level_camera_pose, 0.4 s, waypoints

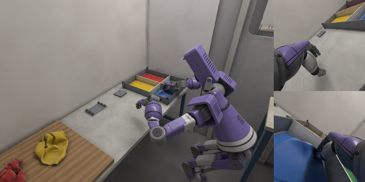R 265 922 1519, -39 87 31, -69 -49 54, 2, tips 15 41 122, 20 57 125, 4 58 125, -12 55 121. L 31 857 1101, -9 99 12, 60 15 -78, 59, tips 14 -10 124, 21 -84 125, 4 -84 125, -13 -85 121. Base. Camera 1760, -1 52 85, 100 2 0
R566730630461587531431451554002t500500500i500500500m500500500r500500500 L508714525491599512560515422059t500500500i500500500m500500500r500500500 B500500500

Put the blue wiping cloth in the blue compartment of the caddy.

R567732629462588530431452554000t501506498i500496499m500498499 Lt500499500i500501500m500501500
